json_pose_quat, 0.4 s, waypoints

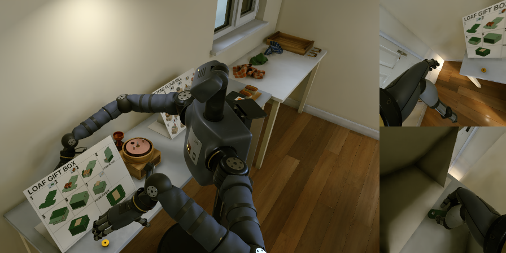R 637 -196 845, -12 13 -98, 70 71 0, 13, tips 15 27 124, 15 66 125, 6 43 74, -10 40 66, -21 39 59. L 455 284 1138, 0 0 -100, -98 18 0, 96, tips 15 28 114, 21 -121 114, 4 -122 115, -13 -122 112, -29 -118 91. Base. Camera 496 837 1954, -31 -73 -61, -94 34 7
{"right": {"position": [0.637, -0.196, 0.845], "rotation": [0.081, -0.378, -0.922, -0.036], "gripper": 0.013, "thumb": [0.015, 0.027, 0.124], "index": [0.015, 0.066, 0.125], "middle": [0.006, 0.043, 0.074], "ring": [-0.010, 0.040, 0.066], "little": [-0.021, 0.039, 0.059]}, "left": {"position": [0.455, 0.284, 1.138], "rotation": [0.001, -0.640, 0.768, -0.001], "gripper": 0.096, "thumb": [0.015, 0.028, 0.114], "index": [0.021, -0.121, 0.114], "middle": [0.004, -0.122, 0.115], "ring": [-0.013, -0.122, 0.112], "little": [-0.029, -0.118, 0.091]}, "base": [0.000, 0.000, 0.000]}

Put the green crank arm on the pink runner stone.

{"right": {"position": [0.683, -0.217, 0.858], "rotation": [-0.085, -0.217, -0.972, 0.021], "gripper": 0.012, "middle": [0.006, 0.043, 0.075], "little": [-0.022, 0.039, 0.058]}, "left": {"thumb": [0.015, 0.027, 0.114], "index": [0.021, -0.122, 0.114], "little": [-0.029, -0.118, 0.092]}}
